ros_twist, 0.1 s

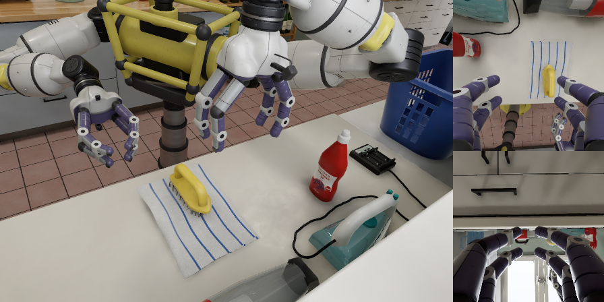R 582 187 44, 48 82 -32, -86 50 0, 30, tips 29 -28 234, 29 28 235, -29 27 235, -29 -28 234. L 517 522 218, 7 1 -100, 85 -52 5, 140, tips 29 83 234, 29 -83 234, -29 -83 234, -29 82 235. Camera 1107 713 630, -74 -28 -61, -43 90 11

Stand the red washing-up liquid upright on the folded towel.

right_twist: {linear: {x: 0.000, y: 0.001, z: 0.000}, angular: {x: 0.00, y: 0.00, z: 0.00}}
right_gripper: {position: 0.031}
right_thumb: {thumb_x: 0.000, thumb_y: 0.000, thumb_z: 0.000}
right_index: {index_x: 0.000, index_y: 0.000, index_z: 0.000}
right_middle: {middle_x: 0.000, middle_y: 0.000, middle_z: 0.000}
right_ring: {ring_x: 0.000, ring_y: 0.000, ring_z: 0.000}
left_twist: {linear: {x: -0.074, y: 0.115, z: 0.075}, angular: {x: -0.06, y: 0.10, z: -0.01}}
left_gripper: {position: 0.141}
left_thumb: {thumb_x: 0.000, thumb_y: 0.000, thumb_z: 0.000}
left_index: {index_x: 0.000, index_y: 0.000, index_z: 0.000}
left_middle: {middle_x: 0.000, middle_y: 0.000, middle_z: 0.000}
left_ring: {ring_x: 0.000, ring_y: 0.000, ring_z: 0.000}
